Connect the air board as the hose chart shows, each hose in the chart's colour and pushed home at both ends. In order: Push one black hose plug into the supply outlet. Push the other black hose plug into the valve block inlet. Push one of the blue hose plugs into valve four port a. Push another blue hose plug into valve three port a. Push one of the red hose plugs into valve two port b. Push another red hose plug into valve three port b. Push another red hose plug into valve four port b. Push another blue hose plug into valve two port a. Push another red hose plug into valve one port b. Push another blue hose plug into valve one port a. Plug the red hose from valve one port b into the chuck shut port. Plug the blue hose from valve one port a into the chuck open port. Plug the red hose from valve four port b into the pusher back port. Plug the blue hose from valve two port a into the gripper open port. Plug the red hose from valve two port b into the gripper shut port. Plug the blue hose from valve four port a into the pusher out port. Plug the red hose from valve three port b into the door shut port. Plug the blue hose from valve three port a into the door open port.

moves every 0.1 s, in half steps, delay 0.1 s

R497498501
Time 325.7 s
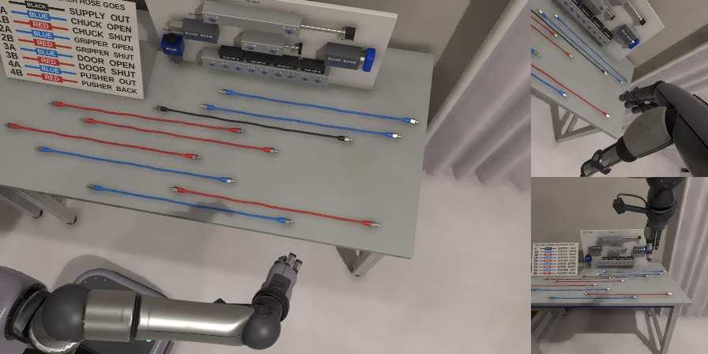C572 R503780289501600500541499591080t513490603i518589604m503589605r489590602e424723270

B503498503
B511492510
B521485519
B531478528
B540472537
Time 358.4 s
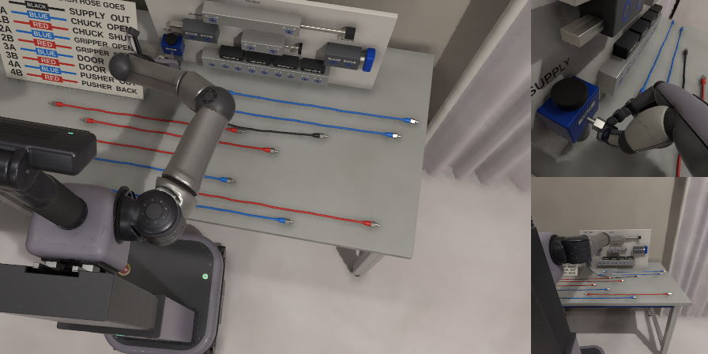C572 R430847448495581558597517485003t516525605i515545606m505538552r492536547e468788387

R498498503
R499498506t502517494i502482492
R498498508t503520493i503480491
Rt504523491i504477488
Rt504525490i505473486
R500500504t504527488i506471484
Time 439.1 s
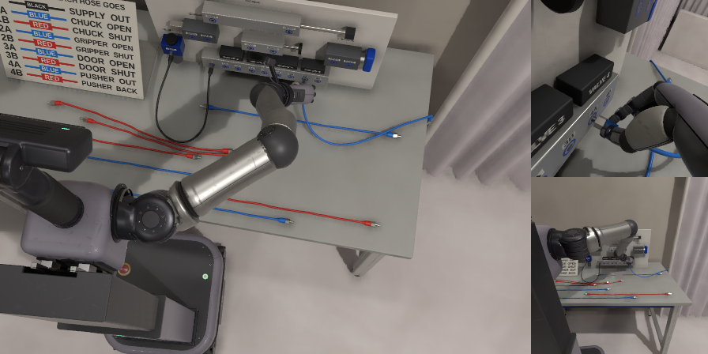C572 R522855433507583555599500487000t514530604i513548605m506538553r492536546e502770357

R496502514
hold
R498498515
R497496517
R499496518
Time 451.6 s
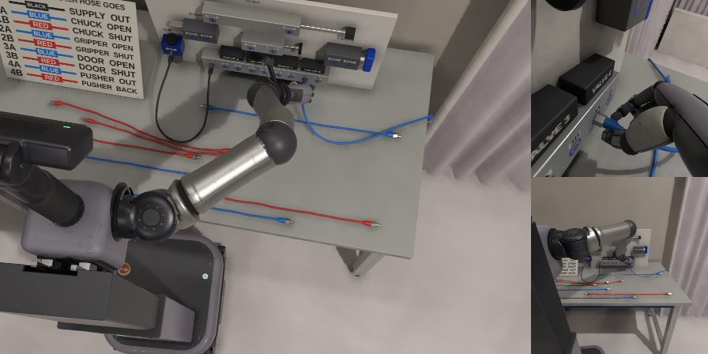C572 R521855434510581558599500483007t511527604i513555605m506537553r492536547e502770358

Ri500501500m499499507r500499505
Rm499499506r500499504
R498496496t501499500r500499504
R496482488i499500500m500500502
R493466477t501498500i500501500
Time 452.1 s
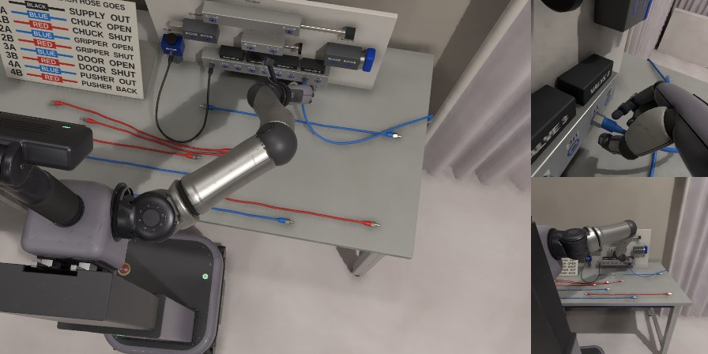C572 R521855433510581558599499483012t512522604i513557605m505536561r492534555e502770357

R484456472500494500500i500501500m500501501
R474458470500486500500
R459472478500474500500
R450486486501466498500
R447496492501462498500e517510459
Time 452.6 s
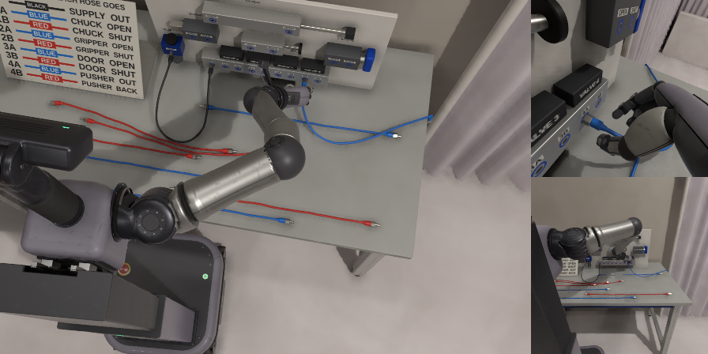C572 R516848428504581558600500493015t513520604i513559605m505537562r492534555e507767347

R444498492501460498500
R444498492501460498500
R441498493501460498500
R443498494501460498500
R445500495500460500500
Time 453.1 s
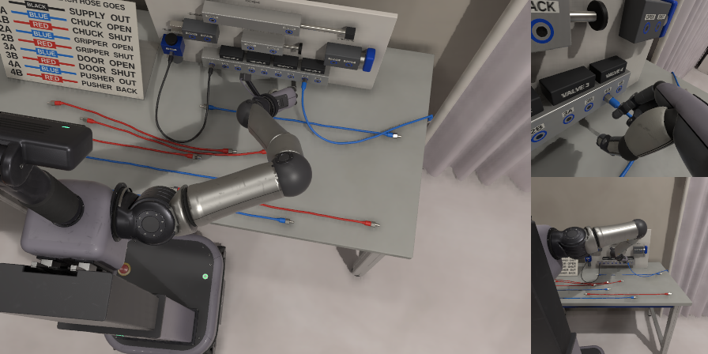C572 R504848426488581558597498523015t513520604i513559605m505537562r492534555e509769340

R445498495502460501500
R446500493502460501500
R446504493503460499500
R449510493501460498500
R449516495501460498500
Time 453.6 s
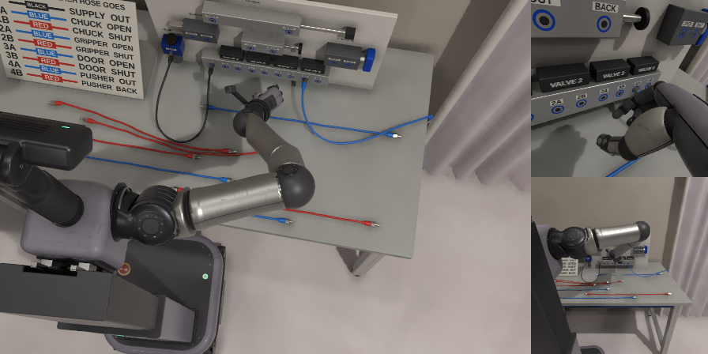C572 R491848425470580551584497554015t513520604i513559605m505537562r492534555e511772335

R450518498501460498500
R450520498501460498500
R451520501500460500500
R451522501500460500500
R451522501501460498500
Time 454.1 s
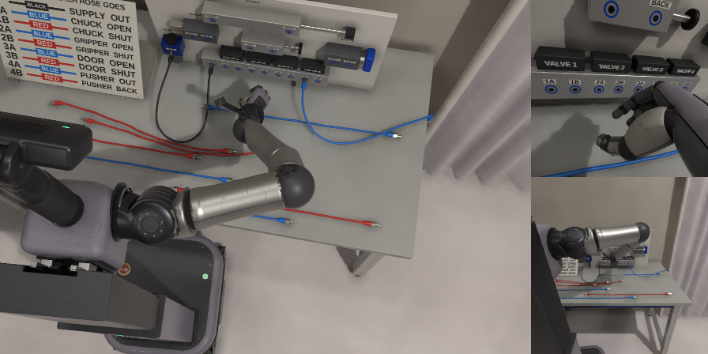C572 R481852425458581542567496574015t513520604i513559605m505537562r492534555e510772338

R448522497501460498500
R449522495501460498500
R446522496500460500500
R446524496500460500500
R446532500501460498500
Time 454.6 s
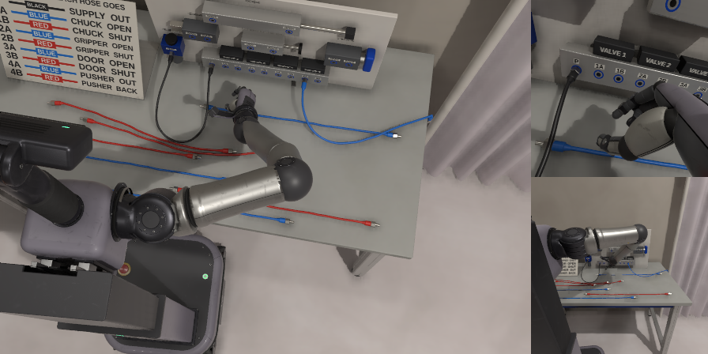C572 R469858424448581528541495591015t513520604i513559605m505537562r492534555e509776342

R447542503501462498500
R455544506500470500500
R466538506500478500500
R479522504
hold
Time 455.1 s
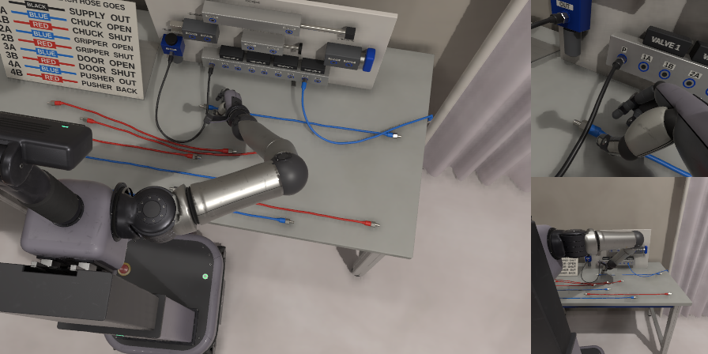C572 R459866424443581515518495598015t513520604i513559605m505537562r492534555e507784346

hold
hold
R488510500
R480520502
R477524503500498500500
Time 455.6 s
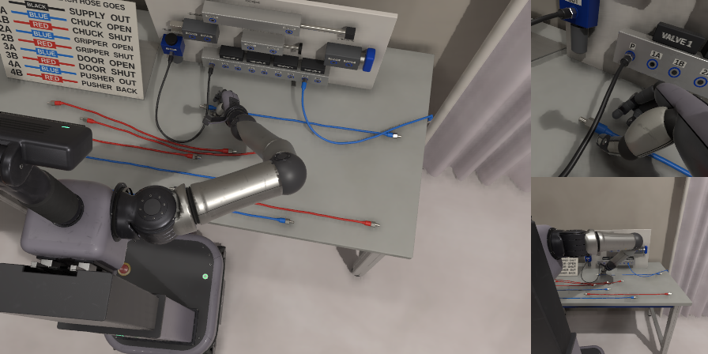C572 R458869424443581514517495598015t513520604i513559605m505537562r492534555e507786348

R482520503
R490514501
R495508501
R497504501
hold
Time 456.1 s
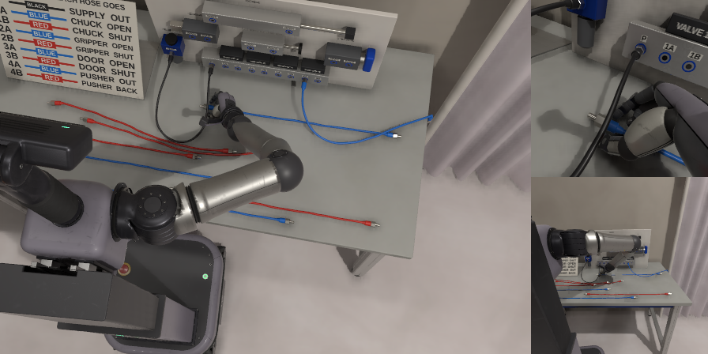C572 R456872425443581514516494598015t514520604i513559605m505537562r492534555e506788350

Rt499501501
Rt499503501i500496500
Rt499504500i500495500
Rt498505500i500495500
Rt498505500i500495500
Rt498505500i500495500
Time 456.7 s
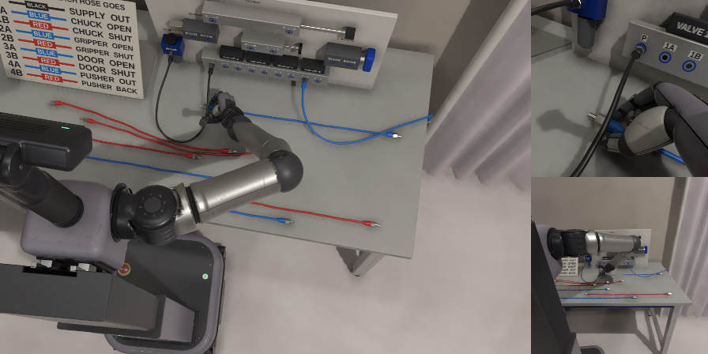C572 R455872425443581514516495599009t515524605i513553606m505537562r492534555e506788350

Rt498506500i501494500
Rt498506500i501494500
Ri500497500
Rt498509497i501492497m500500499
Rt499517493i503484493m500500497r500500498
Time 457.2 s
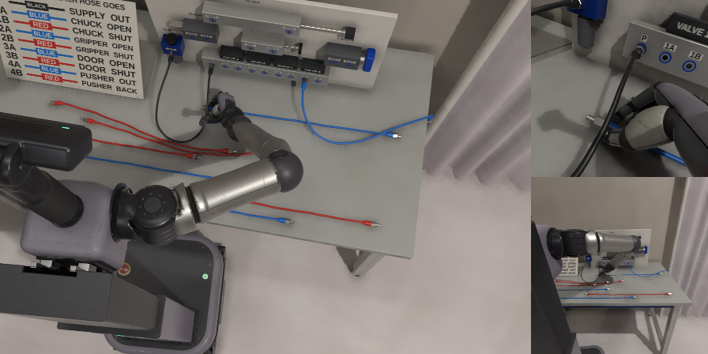C572 R455871425443581514516495598004t515527606i513549606m505537562r492534555e506788350

Rt500523490i504479490
Rm500500497r500500497
Ri503479490m500500497
Rr500500498
Rm500500497r500500498
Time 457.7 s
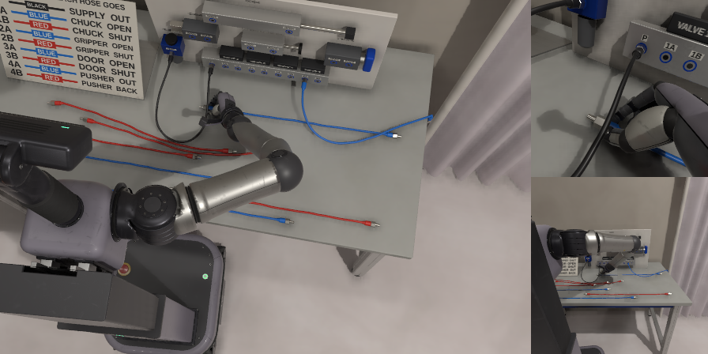C572 R455872425443581514516494598002t515528605i513548605m505537557r492534551e506788350

hold
R501498498m500500498r500500498
R510490494m500500498r500500498
R520478491500502500500
R525466485500514500500t500516495i503485494m500500498r500501498
R527460479500526500500t499510497i502490497m500501498
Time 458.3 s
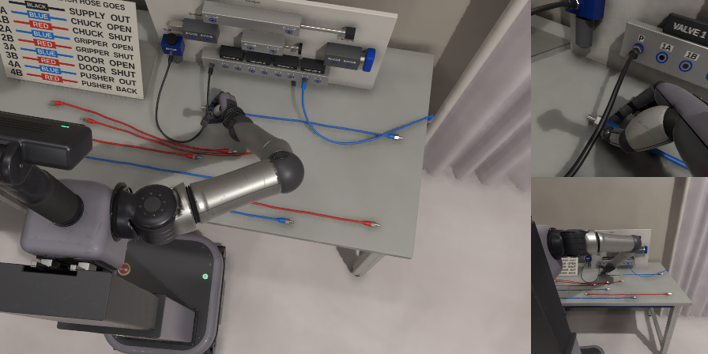C572 R458870424443581514517495598001t515528605i513548605m505537554r492534549e507786347

R524458475500536500500
R524460475499540502500r499501499
R523464477499542502500i501489496
R522468478499542502500
R521474480499542502500e509496466
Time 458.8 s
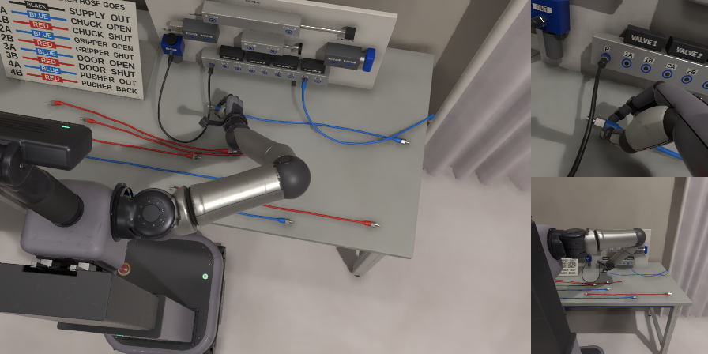C572 R464861420448580530544495590003t514528605i514549606m505538552r491536547e510778341

R521478485499542502500
R523480486497542501500t502511497r500501500
R523480488498542499500
R523482486498542499500
R522482487500542500500
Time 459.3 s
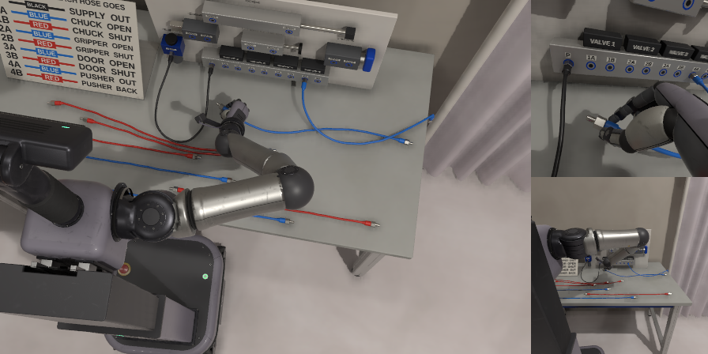C572 R469857417460581544570496571003t515528605i514549606m505538552r491536547e511778337

R520482486499542502500
R520482486499542502500
R524484491499542502500
R531486500500542500500
R535490507500542500500
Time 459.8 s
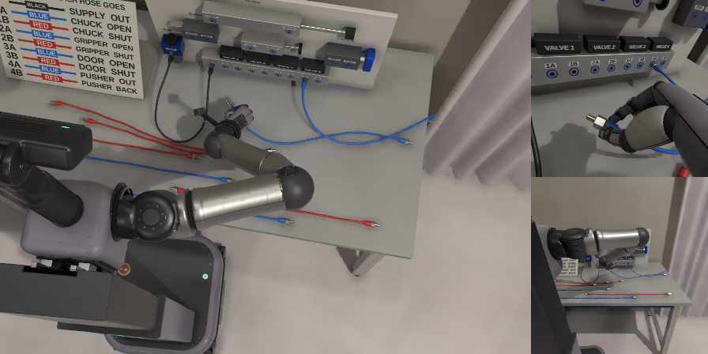C572 R475853414474580554589498546003t515528605i514549606m505538552r491537547e510777338

R539494512500542500500
R543496514499542502500
R545498515499542502500
R546498516497542501500
R544498519498540499500
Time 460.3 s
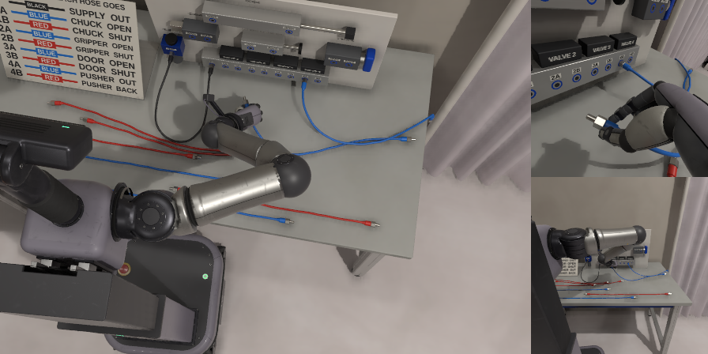C572 R485852417491580559599499516003t515528605i514549606m505538552r491537547e508776345

R552502531500536500500
R559506542500530500500
R563510551500524500500
R558512555500522500500t502512496i502488496
R539510551500518500500t502514495i502486494
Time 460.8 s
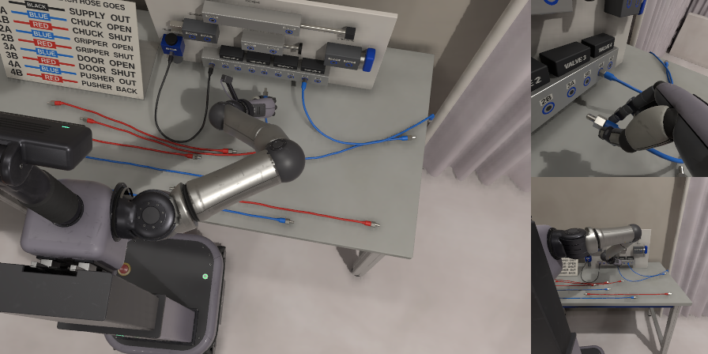C572 R498854425506581559600499491003t515528605i514548606m505538552r491537547e505775353

R521508543500512500500t501516494i502484493
R506504525500506500500t501517493i503482492
Rt500511496i502489496
Rt500510497i502490496
R498498499
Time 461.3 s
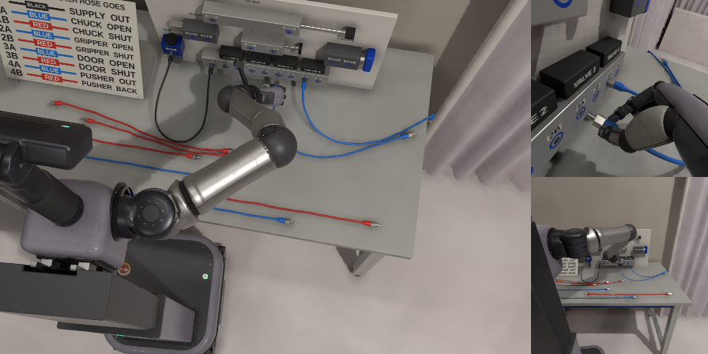C572 R503855432510581558599500484002t516528604i515548606m505538552r491537547e502775358

hold
hold
hold
hold
hold
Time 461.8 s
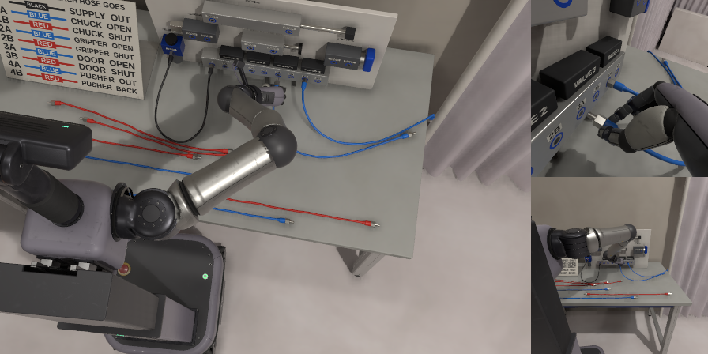C572 R503855432510581558599500484003t516528605i514548605m505538552r491537547e502775358

hold
hold
hold
hold
R498500503
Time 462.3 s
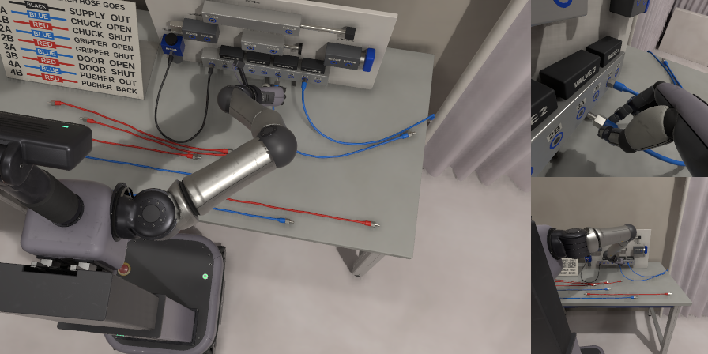C572 R503855432510581558599500484003t516528605i514548605m505538552r491537547e502775358

R498504508
R498504511
R498500511
R499498509e499506502
R499498506
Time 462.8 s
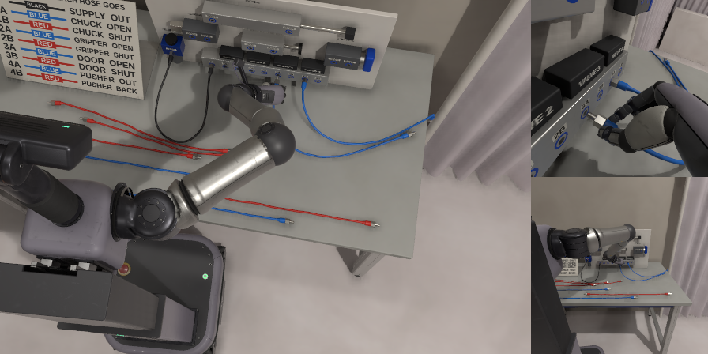C572 R503856434510581558599500484003t516528605i514548605m505538552r491537547e501776360

R499496506497500501500
R501494505496498500500
R500494507496498500500
R502494508496498500500
R501494510497498501500
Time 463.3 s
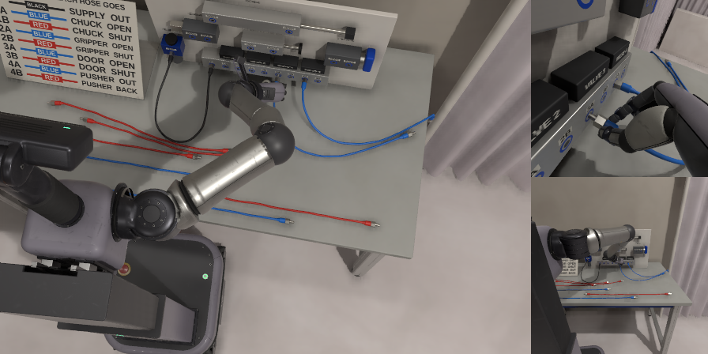C572 R503856435509582556599499485002t516528605i514548605m505538552r491537547e501776361

R499494509497498501500t501512496i502487496
R498494508t502515495i502485494
Rt503516494i503483493
Rt503518493i503482492
Rt503520492i503480491
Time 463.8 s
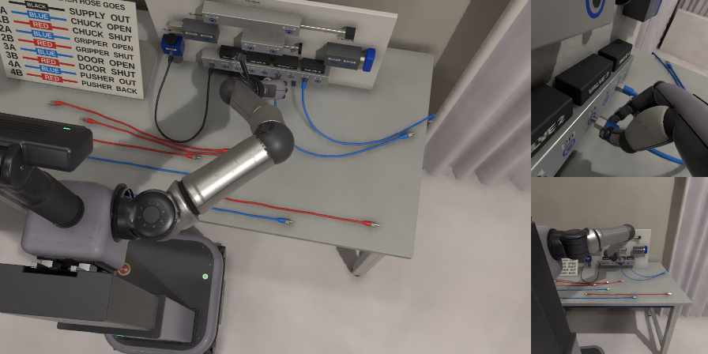C572 R503855436508583555599500486002t515529604i517548606m505538552r491537547e500775361

Rt503521492i499478489
Rt504521492
R497504501t499515494i502485493
hold
Rt500515493i503484492m500500501
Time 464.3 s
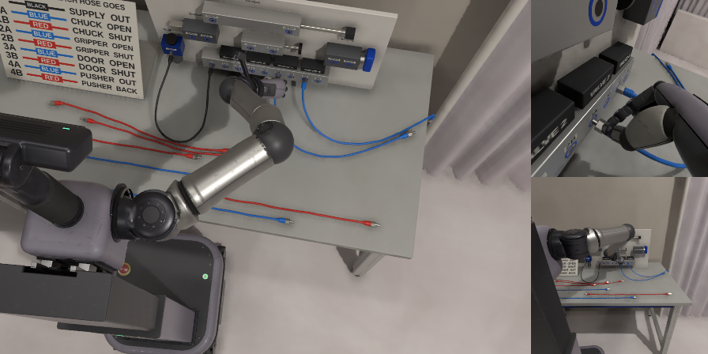C572 R503854436508583555599499486000t515534603i514544604m505538552r491537547e501775361

R497506498t499509496i502491495m500499502r500499502
R496506495500500500500t498497500i500503500m500497504r500499504
R493508491503502499500t497489501i498511501m500500506r501498507
R493508489505506499500t497487502i498513502m500500505r501498506
R494506490t497487501i497513501m500500504r500499504
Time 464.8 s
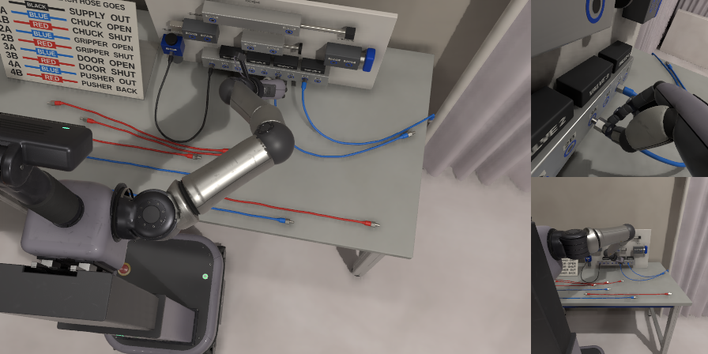C572 R503855436509582556599500484006t513526604i514553605m505537558r492534553e501776361

Rt499495501i499506500m500500502r500500502
Rt500499500i500501500m500500502r500500501
Ri500498500m500500502
Rt500501500
Rt500501500
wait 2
R497500501
Rt500504500i500495500
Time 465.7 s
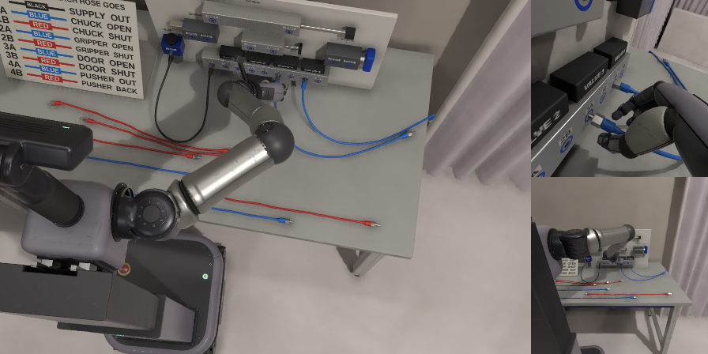C572 R503856435510581557599499483012t513522605i513557605m505536562r492534555e501776361

Rt500505500
Rt500505500i501494500
Rt500505500i501494500
Rt500505500i500499500
R497498501t500505500
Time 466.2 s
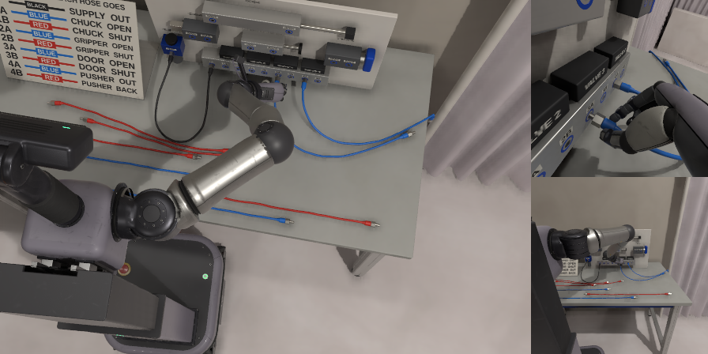C572 R503856435510581557599499483003t513528605i513551606m505536562r492534555e500776361

Rt500507498i501490497
Rt502518492i504477490m500500498r500500498
Rt504529485i507467482m500500497
Rt505531482i507467480r500500497
Rt504529485i506470483m500500497
Rt502521491i504477489r500500498
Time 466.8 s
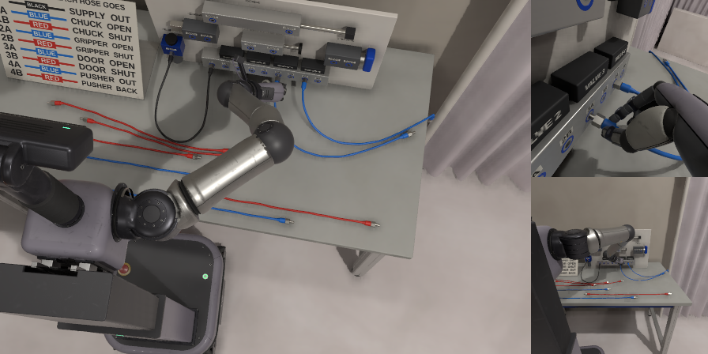C572 R503856435510581557599499483000t513531604i513549605m505537558r492534552e500776361

Rt501513495i503483493m500500497r500500498
Rt502517493i504480491r500500498
Rt502516494i503481492m500500497r500500498
Rt501514495i503483494r500500498
Rt502520492i504478491m500500498r500501498
R498500503t503523490i505475488m500501498
R498500508t503526487i506473485r500501499
R497500512t504529485i506470483r500501499
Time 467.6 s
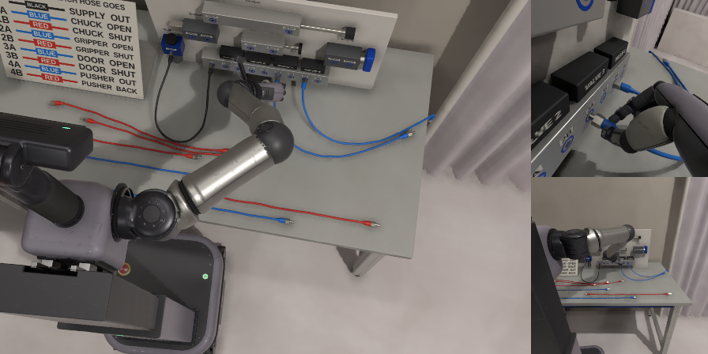C572 R503856435511581557599499483001t513530604i513548606m506538553r492535548e500776361

R498500515t504532483i507468481
R498500515t505531483i507468480
R499500518
R497502517
R496502519
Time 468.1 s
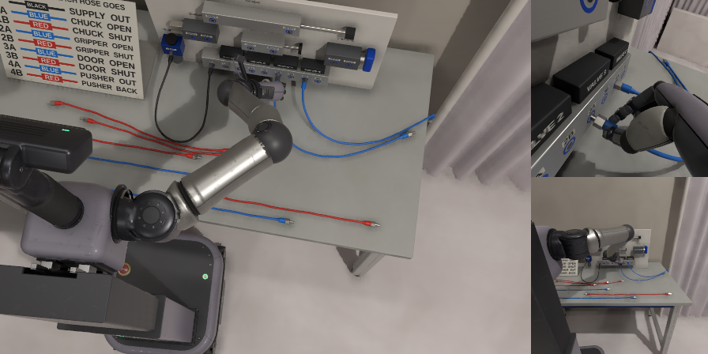C572 R503855436511582557598499483000t511531604i513548605m506538553r492536547e500776362

R496502519
R498500520
R499502521
R501504522
R500510519t505525487i506472483
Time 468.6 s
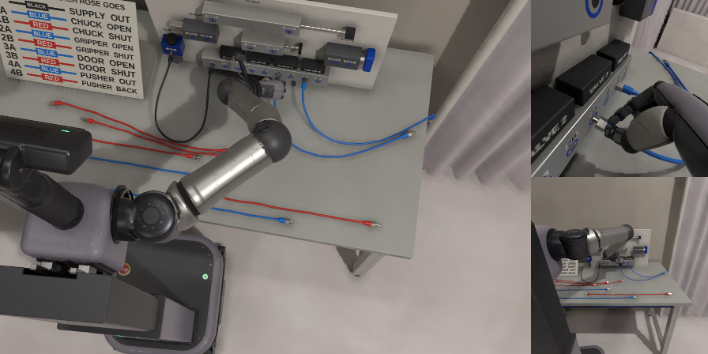C572 R503855437511581557598499482000t511534602i514546605m506538553r492536547e499776363

R499512521t505520490i505477487
R497510521t504515493i504481491m500500501
R496510523
R497508524t504510496i503486494m500500502r500500501
Rt503505499i502491497m500499502r500499502
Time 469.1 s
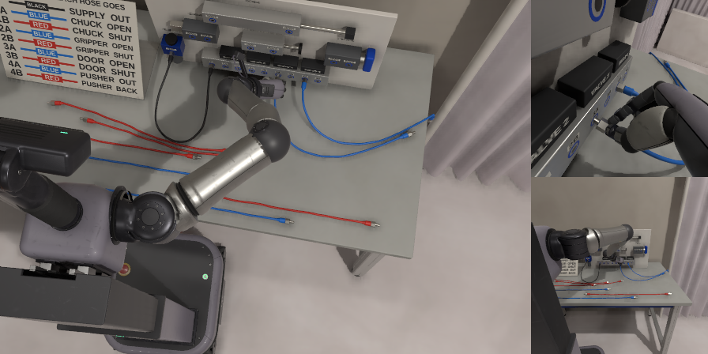C572 R503855437511582557598499482000t510535602i514546605m506538554r492536547e499776363

R498508522502498501500t502501500i500495498m500499503r500499503
hold
Rm500500503r500500503
hold
hold
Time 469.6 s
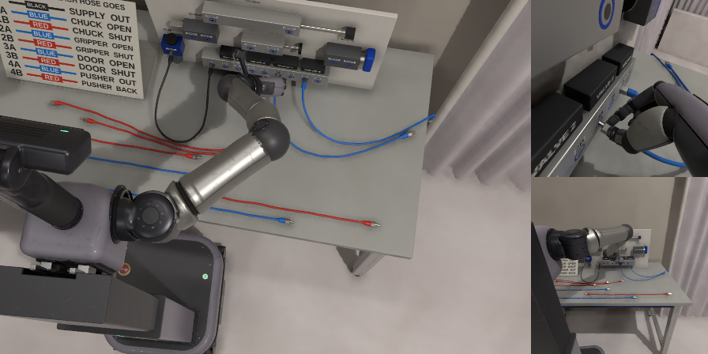C572 R503854438511581558598499483000t508534602i514547605m506537558r492535551e499776363

R497508505
R497504501
R498504499
R497504501
hold
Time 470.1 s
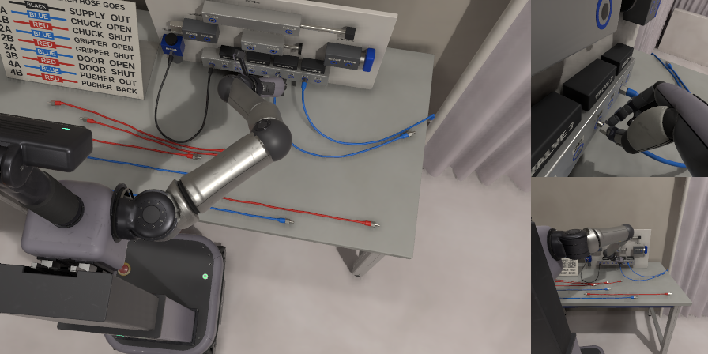C572 R503854438510581558599499483000t510534602i514546605m506537559r492535552e499776362

hold
R496504500t504500500i501497499m500500501r500499501
R498504496t503495501i500502500m500500502r500499502
R497508489t503490502i499508501r500499503
R496512484t501489502i499510501m500500503
R496510484t500492501i498509500m500500502
Ri499505500
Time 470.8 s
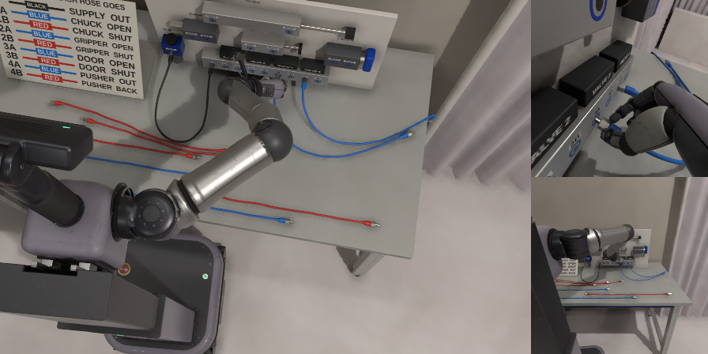C572 R503856436510581557599500483008t513525604i513554605m506537562r492534555e500776362

Ri500502500
hold
Ri500499500
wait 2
R498500499
R498504499t500504500i500496500
Ri500495500
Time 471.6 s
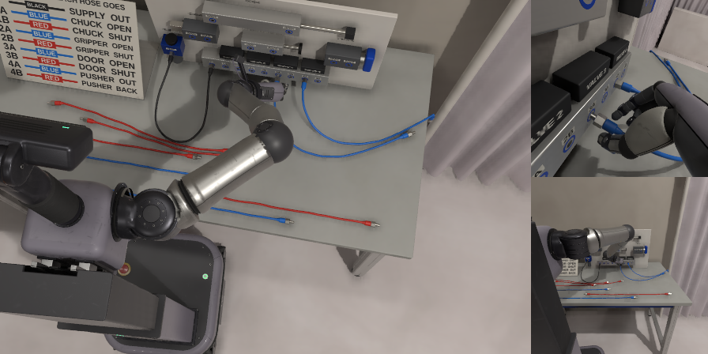C572 R503856436510581557599500483011t513523604i513556605m506537562r492534555e500776361

Rt500504500i500495500
Rt500504500i501495500
Ri501495500
Rt500504500i500500499
Rt500504499i501493498
Rt501517493i503481492m500500498r500500498
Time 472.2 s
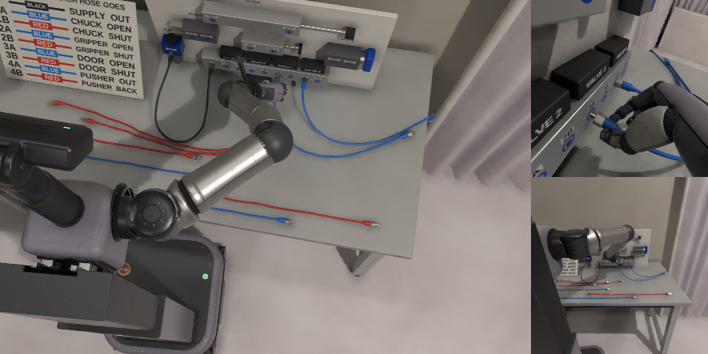C572 R503857435510581557599500483004t513528605i513551605m506537562r492534555e500776362

Rt503528486i506470484m500500497
Rt504531483i507468481r500500497
Rm500500497
Rt504530484r500500498
Rm500500497r500500498
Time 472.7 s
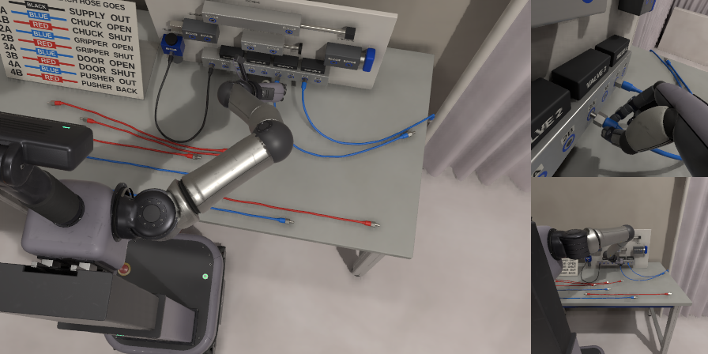C572 R503857436510581557599500483000t513530604i513549605m506537559r492534552e500776362

R498494499r500500498
R498492499
Rm500500498r500500498
R498494499
hold
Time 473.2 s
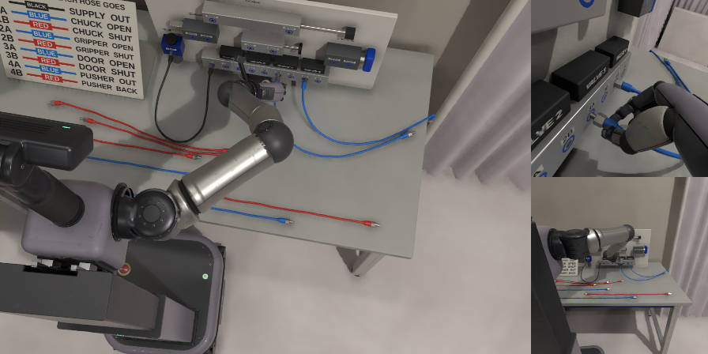C572 R503856435510581557599500483001t513530604i513549605m506537555r492534549e500776361

Rm500500498r500501499
hold
hold
R499498502
R498498503m500501499r500501499
R499498506
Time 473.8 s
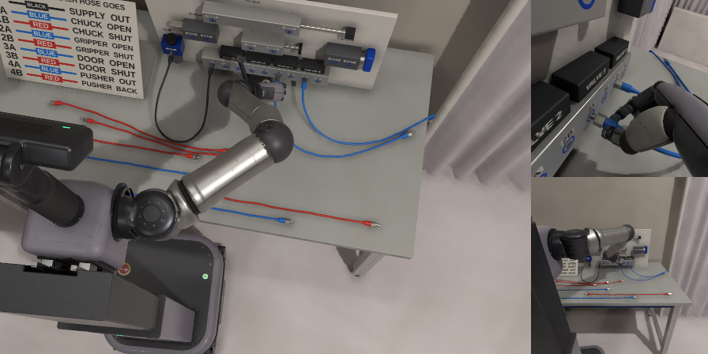C572 R503856436510581557599500483001t512530604i513549605m506537553r492535548e500776361

R499498509501500503500
R501498510502500513500
R501498510504500521500
R501496510502500508500
R497496510498498487500
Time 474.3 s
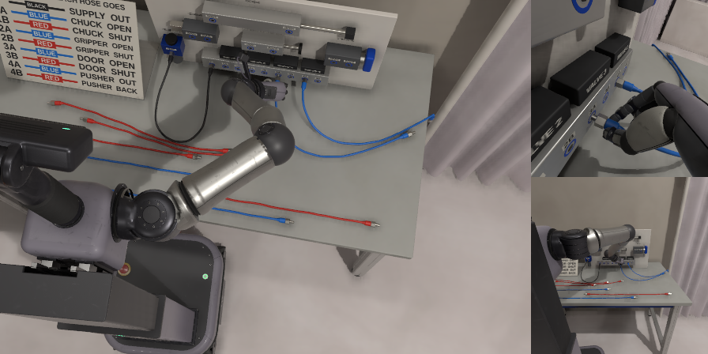C572 R503856436504581558598507482001t511530603i513549605m506538553r492536547e501776360

R494498510495498469500
R494498510497500466500
R496498511499500486500
R499498509504500509500
R499498509504498516500
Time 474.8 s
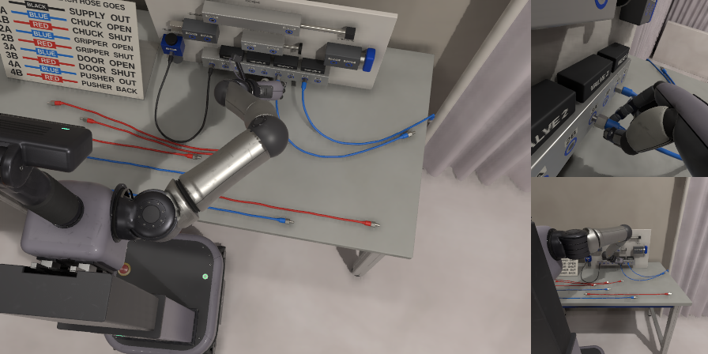C572 R503856436515581556598494482001t510530603i513549605m506538553r492536547e498776364

Rt508529484r499501500
R497498510501498505500
hold
hold
R496498511
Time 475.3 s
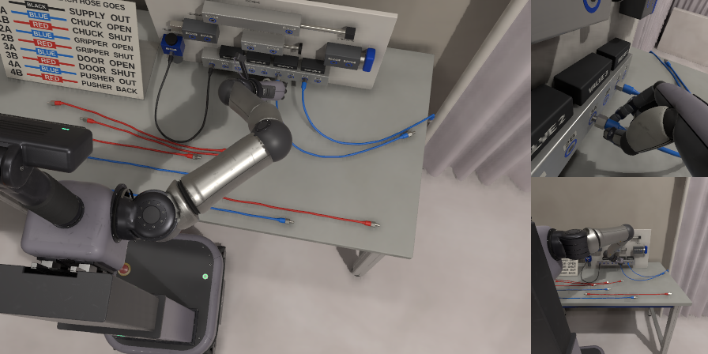C572 R503856436510581557598500483001t510530603i513549605m506538553r491536547e499776362

R493498512502500501500
R495498513503500514500
R495498513506498522500t509529485i507469482
R495498513502498508500
R492498514498498487500e488508516
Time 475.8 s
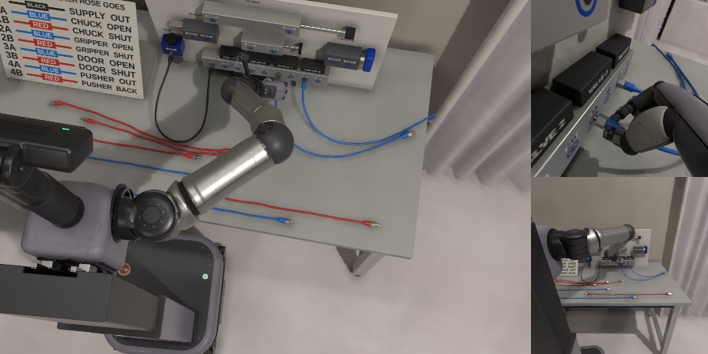C572 R503856437504581558598507482001t511530603i513549605m506538553r491536547e501775361

R491498515495498469500
R491498518494498466500
R495496516499498486500
R499498513504498509500
R498498511506498517500
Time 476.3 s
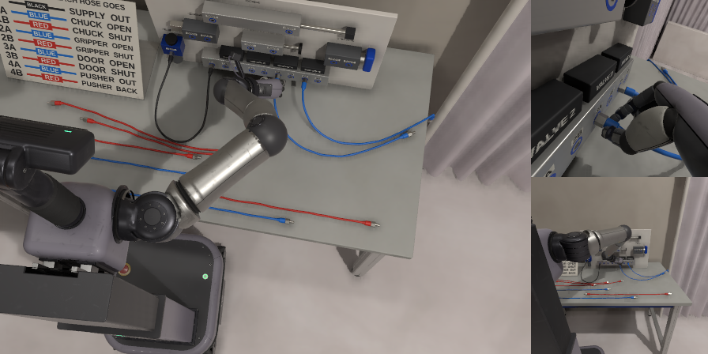C572 R503856438515581556598494483001t513530603i513549605m506538553r491536547e498777365

hold
R497498510
hold
hold
R496498514
